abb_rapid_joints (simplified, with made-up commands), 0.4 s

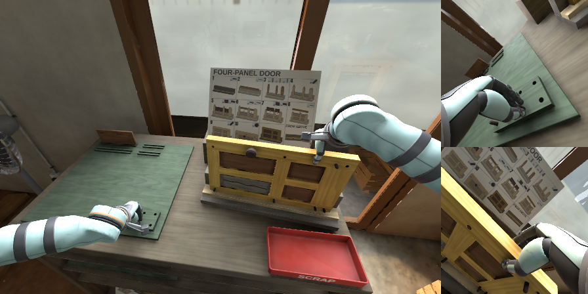R joints 71 45 -50 97 82 -104 91, 567 -130 1094, 0 0 -100, 100 0 0, 17, tips 13 22 104, 20 52 106, 5 52 105. L joints 8 77 -38 128 39 -81 110, 366 372 885, 4 5 -100, -92 -39 -6, 4, tips 13 -31 105, 20 -49 106, 6 -47 106. Torso joints 318. Base. Head 14 36. Camera 107 22 1459, 75 20 -63, 25 -97 -1
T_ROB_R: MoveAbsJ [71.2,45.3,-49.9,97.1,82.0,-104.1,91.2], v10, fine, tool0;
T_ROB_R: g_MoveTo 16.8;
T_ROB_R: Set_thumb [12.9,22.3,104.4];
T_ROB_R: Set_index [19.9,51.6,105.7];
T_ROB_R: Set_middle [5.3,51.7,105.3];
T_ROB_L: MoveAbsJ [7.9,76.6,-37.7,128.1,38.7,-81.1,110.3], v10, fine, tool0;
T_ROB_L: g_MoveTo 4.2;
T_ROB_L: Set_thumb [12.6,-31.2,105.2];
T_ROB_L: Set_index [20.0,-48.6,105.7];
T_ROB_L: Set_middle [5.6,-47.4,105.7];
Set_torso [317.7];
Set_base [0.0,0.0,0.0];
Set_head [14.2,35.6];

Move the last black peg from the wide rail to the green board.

T_ROB_R: MoveAbsJ [71.2,45.3,-49.9,97.1,82.0,-104.1,91.3], v10, fine, tool0;
T_ROB_R: g_MoveTo 1.8;
T_ROB_R: Set_thumb [14.9,40.2,98.6];
T_ROB_R: Set_index [18.4,43.5,103.4];
T_ROB_R: Set_middle [4.7,42.8,101.3];
T_ROB_L: MoveAbsJ [8.7,79.9,-35.3,131.4,43.8,-83.3,111.0], v80, fine, tool0;
T_ROB_L: g_MoveTo 23.4;
T_ROB_L: Set_thumb [12.6,-22.0,105.2];
T_ROB_L: Set_index [19.9,-57.4,105.7];
T_ROB_L: Set_middle [5.6,-56.5,105.7];
Set_base [0.1,-0.2,0.0];
